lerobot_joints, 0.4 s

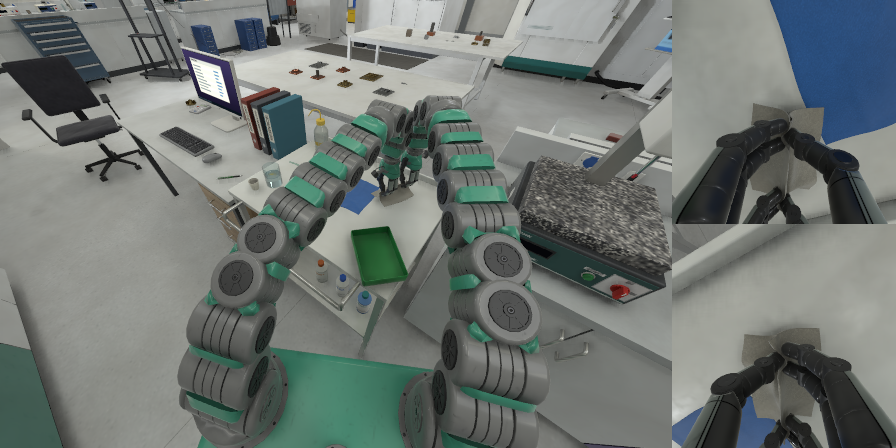R joints 6 22 -5 4 5 31 147, 813 -188 42, 2 1 -100, -80 -61 -2, 0, tips 0 -8 146, 12 5 147, -12 4 147. L joints -9 23 -10 3 7 32 -114, 749 -103 43, 3 0 -100, 80 60 2, 0, tips 0 8 146, 12 -4 146, -12 -5 147. Camera 28 9 639, 66 8 -75, 12 -99 0
{"right_j1.pos": 6.5, "right_j2.pos": 22.4, "right_j3.pos": -5.4, "right_j4.pos": 4.4, "right_j5.pos": 4.6, "right_j6.pos": 31.3, "right_j7.pos": 146.7, "right_grip.pos": 0, "right_thumb_x.pos": 0.0, "right_thumb_y.pos": -7.9, "right_thumb_z.pos": 146.3, "right_index_x.pos": 11.5, "right_index_y.pos": 5.3, "right_index_z.pos": 147.3, "right_middle_x.pos": -11.5, "right_middle_y.pos": 4.4, "right_middle_z.pos": 147.0, "left_j1.pos": -8.7, "left_j2.pos": 23.1, "left_j3.pos": -10.4, "left_j4.pos": 2.9, "left_j5.pos": 6.7, "left_j6.pos": 32.0, "left_j7.pos": -113.7, "left_grip.pos": 0, "left_thumb_x.pos": 0.0, "left_thumb_y.pos": 8.4, "left_thumb_z.pos": 145.6, "left_index_x.pos": 11.5, "left_index_y.pos": -4.4, "left_index_z.pos": 146.5, "left_middle_x.pos": -11.5, "left_middle_y.pos": -5.0, "left_middle_z.pos": 146.9}

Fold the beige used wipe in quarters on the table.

{"right_j1.pos": 4.7, "right_j2.pos": 19.2, "right_j3.pos": -3.4, "right_j4.pos": 7.4, "right_j5.pos": 5.2, "right_j6.pos": 29.7, "right_j7.pos": 156.7, "right_grip.pos": 0, "right_thumb_x.pos": 0.0, "right_thumb_y.pos": 1.8, "right_thumb_z.pos": 142.0, "right_index_x.pos": 11.5, "right_index_y.pos": -2.4, "right_index_z.pos": 143.9, "right_middle_x.pos": -11.5, "right_middle_y.pos": -2.6, "right_middle_z.pos": 143.9, "left_j1.pos": -4.5, "left_j2.pos": 22.9, "left_j3.pos": -13.3, "left_j4.pos": 0.4, "left_j5.pos": 6.0, "left_j6.pos": 34.6, "left_j7.pos": -124.4, "left_grip.pos": 0, "left_thumb_x.pos": 0.0, "left_thumb_y.pos": 0.8, "left_thumb_z.pos": 142.4, "left_index_x.pos": 11.5, "left_index_y.pos": 0.3, "left_index_z.pos": 144.7, "left_middle_x.pos": -11.5, "left_middle_y.pos": 1.9, "left_middle_z.pos": 144.0}
